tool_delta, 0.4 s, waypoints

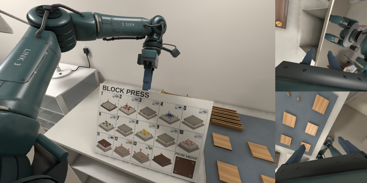R 467 338 79, 0 100 0, 29 0 -96, 110. L 34 246 375, -13 87 -47, -23 -49 -84, 45. Base. Head 29 36. Camera 526, 0 58 81, 100 0 0

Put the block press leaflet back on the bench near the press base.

R500500500500500500500 L490532480508507485500 B500500500
